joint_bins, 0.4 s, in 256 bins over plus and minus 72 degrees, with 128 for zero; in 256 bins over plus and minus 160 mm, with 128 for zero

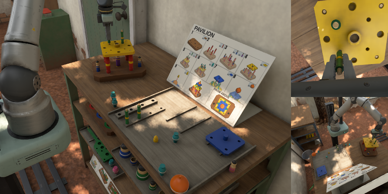R joints -54 38 -27 84 18 63 45, 511 345 1044, 0 0 -100, -36 -93 0, 13. Torso joints 572. Base. Camera -2 -743 1533, 46 67 -59, 83 -56 0

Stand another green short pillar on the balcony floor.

128 128 128 128 128 128 128 22 128 128 128 128
